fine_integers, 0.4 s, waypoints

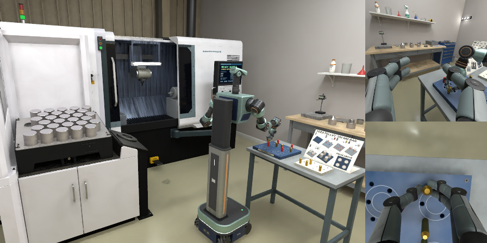R 610 -37 85, 3 31 -95, 100 -1 3, 10, tips 0 -14 146, 12 10 146, -12 15 147. L 558 203 328, 80 -59 0, -59 -80 -1, 66, tips 0 42 145, 12 -41 147, -12 -41 147. Base. Camera -1686 -1492 926, 59 77 -25, 80 -60 2
61001,-3656,8506,-20662,-20548,-3600,1005,0,-1445,14553,1151,1044,14595,-1152,1496,14679,55814,20321,32772,18517,-6236,18672,6603,0,4242,14546,1152,-4061,14659,-1151,-4080,14651,0,0,0

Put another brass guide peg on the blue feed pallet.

60975,-3603,7439,-20666,-20549,-3614,0,0,-659,14260,1151,617,14444,-1152,522,14301,55791,20363,32786,18517,-6246,18677,6664,0,4311,14522,1152,-4147,14646,-1151,-4132,14649,-6,-12,0
